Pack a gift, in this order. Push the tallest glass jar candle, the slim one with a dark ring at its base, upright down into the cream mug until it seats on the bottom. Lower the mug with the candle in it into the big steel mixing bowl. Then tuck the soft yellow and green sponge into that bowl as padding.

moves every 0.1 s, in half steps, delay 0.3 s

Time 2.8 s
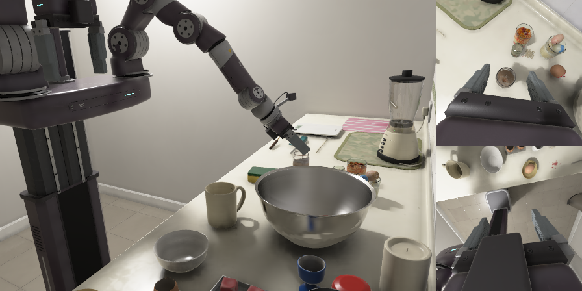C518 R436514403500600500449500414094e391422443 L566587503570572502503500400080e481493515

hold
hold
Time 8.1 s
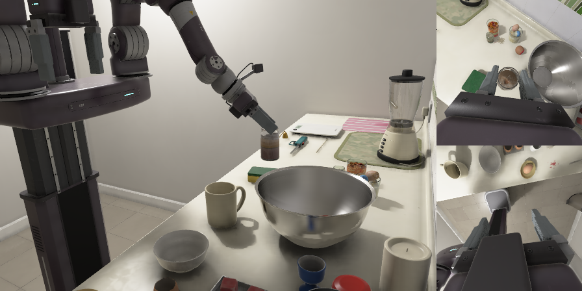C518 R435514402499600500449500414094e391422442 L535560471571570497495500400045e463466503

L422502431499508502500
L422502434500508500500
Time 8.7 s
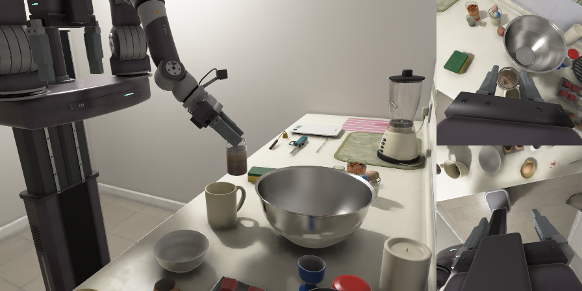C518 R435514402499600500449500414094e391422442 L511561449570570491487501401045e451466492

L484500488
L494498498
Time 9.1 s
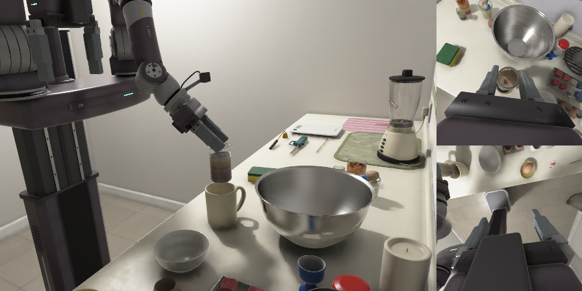C518 R435514402500600500449500414094e391422442 L502561441570571489484500401045e446466487

hold
hold
L499498504
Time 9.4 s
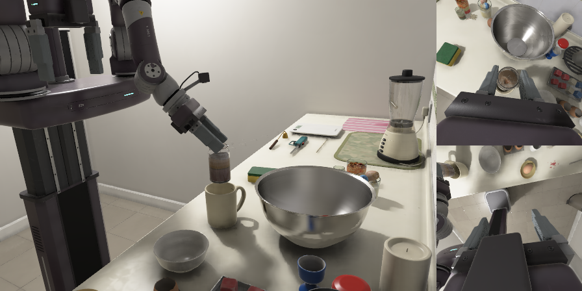C518 R435514402500600500449500414094e391422442 L502561441569571488484500401045e446466487

hold
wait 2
L497512500
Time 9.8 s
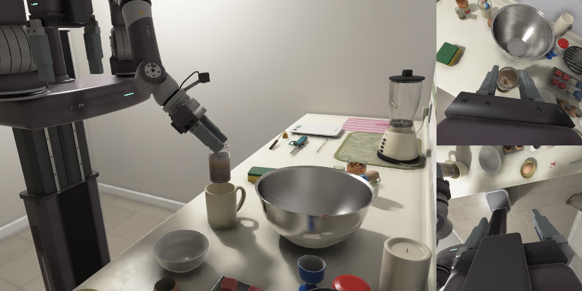C518 R435514402500600500449500414094e391422442 L502561441570571488484500401045e446466487

L497528498
L498542499
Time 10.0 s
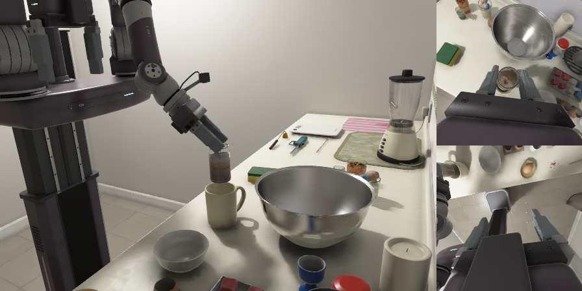C518 R435514402500600500449500414094e391422442 L502561441570571488484500401045e446466487

L499548502
L499552504
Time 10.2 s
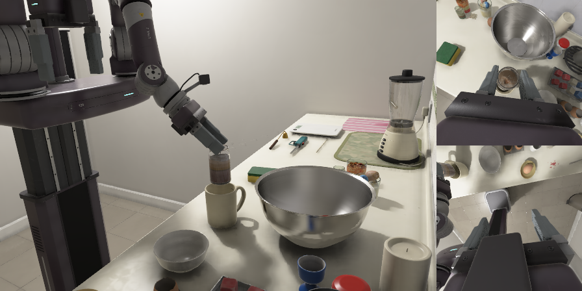C518 R435514402500600500449500414094e391422442 L502563441570571489484500401045e446467486

L499552504
L499552504
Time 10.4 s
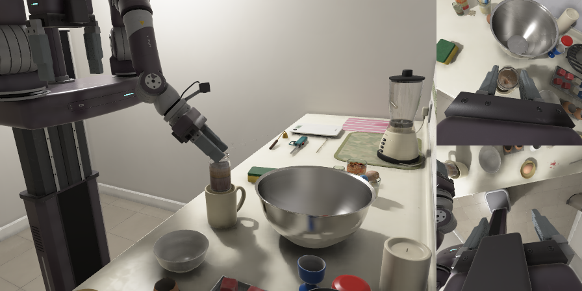C518 R435514402500600500449500414094e391422442 L502568440570571489484500401045e446471484

L498550503
L498540503
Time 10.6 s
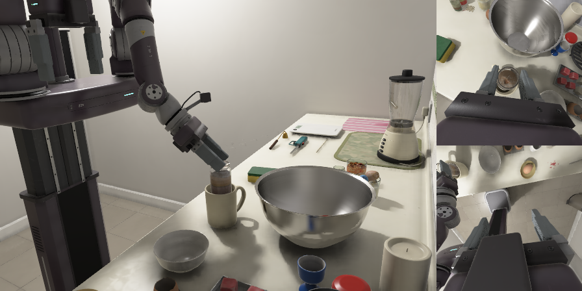C518 R435514402500600500449500414094e391422442 L502574440570571489484500401045e447475483

L498530503
L499514504
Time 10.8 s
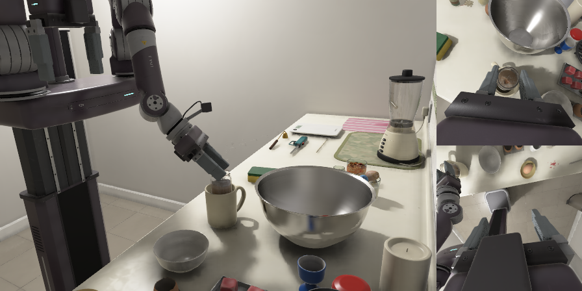C518 R435514402500600500449500414094e391422442 L502581440570571489484500401045e448482481

R498498503
L498498503
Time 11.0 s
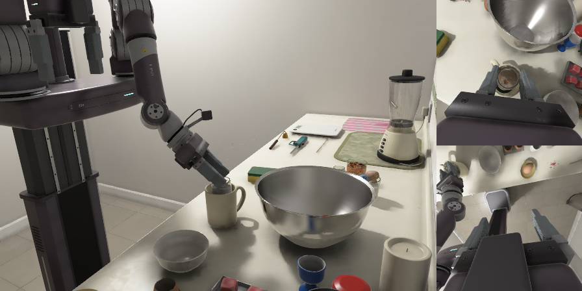C518 R435514402500600500449500414094e391422442 L502585440570571489484500401045e448485480

hold
hold
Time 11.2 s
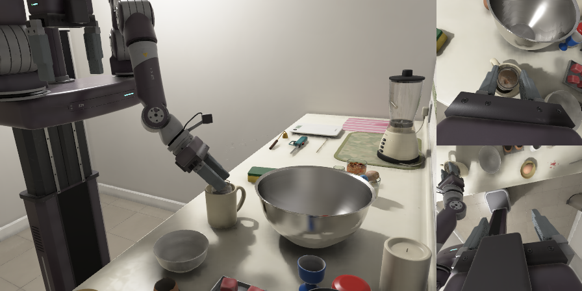C518 R435514402500600500449500414094e391422442 L502586440570571488484500401045e448486480

L499502502
L497508500
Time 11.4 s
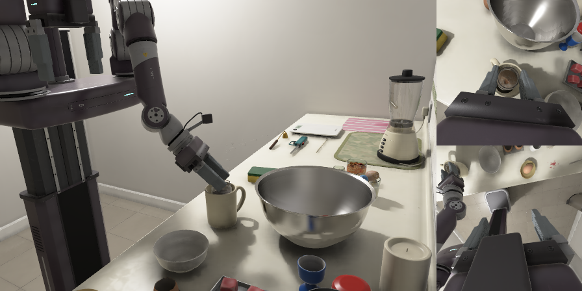C518 R435514402500600500449500414094e391422442 L502586440569571488484500401045e448486480

L496510502
L496508502
L498508503
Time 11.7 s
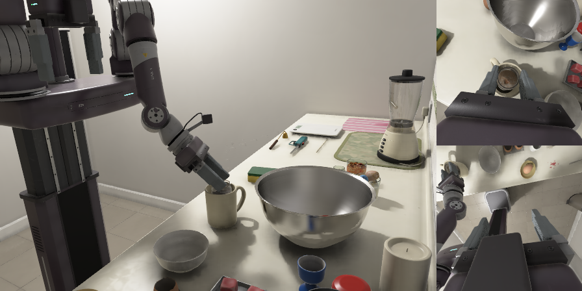C518 R435514402500600500449500414094e391422442 L502586440569571488484500401045e448486480

L498506503
L500502503
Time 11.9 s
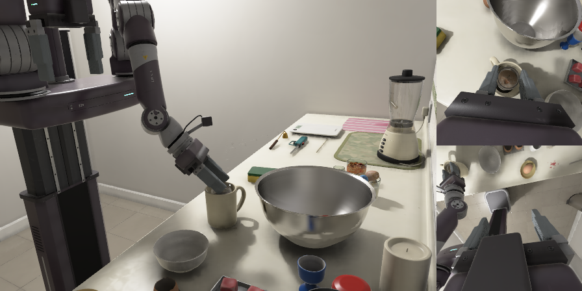C518 R435514402500600500449500414094e391422442 L502587440570571488484500401045e448487479

hold
hold
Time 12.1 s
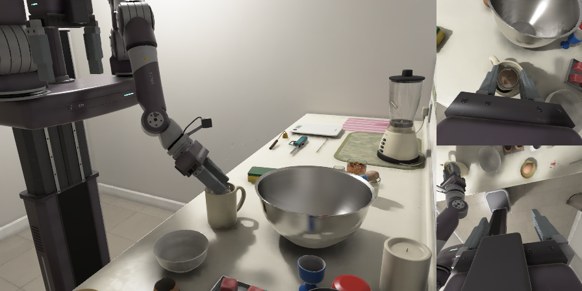C518 R435514402500600500449500414094e391422442 L502589440569571488484500401045e448489479

L499500502
L499500502501500498514
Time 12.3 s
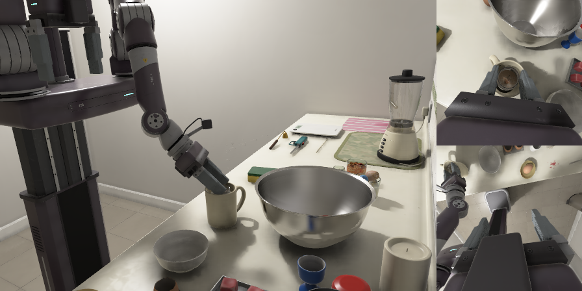C518 R435514402500600500449500414094e391422442 L502589440569571488484500401045e448489479

L499500502500500500503
hold
L499490502
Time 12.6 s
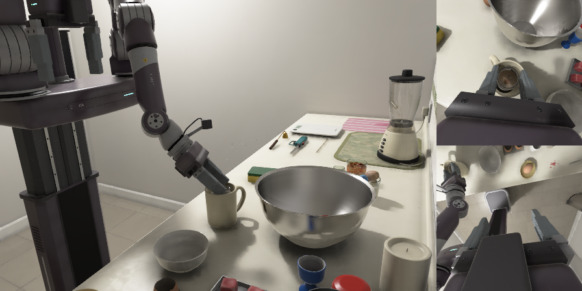C518 R435514402500600500449500414094e391422442 L502589440570571489484500401045e449489479

L499482502
L500478500
